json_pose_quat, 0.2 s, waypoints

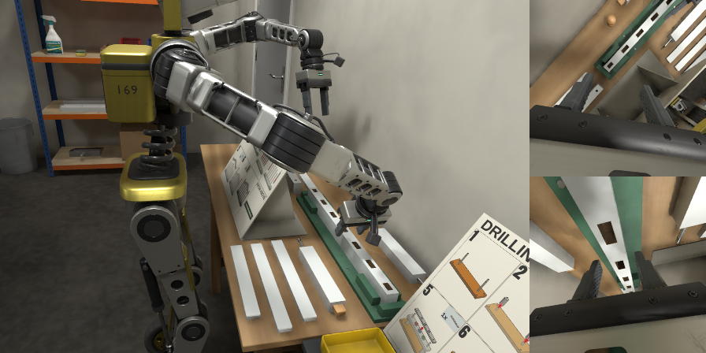R 463 -257 68, -1 54 -84, -100 -1 0, 50. L 449 30 300, 10 -33 -94, -84 -53 10, 70. Base. Camera 43 -1019 588, 22 88 -41, 98 -21 5
{"right": {"position": [0.463, -0.257, 0.068], "rotation": [0.196, -0.683, 0.675, 0.200], "gripper": 0.050}, "left": {"position": [0.449, 0.030, 0.300], "rotation": [0.122, 0.865, -0.470, 0.124], "gripper": 0.070}, "base": [0.000, 0.000, 0.000]}

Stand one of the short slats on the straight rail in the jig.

{"right": {"position": [0.466, -0.259, 0.076], "rotation": [0.194, -0.684, 0.675, 0.195]}, "left": {"position": [0.446, 0.050, 0.303], "rotation": [0.104, 0.903, -0.405, 0.104]}}
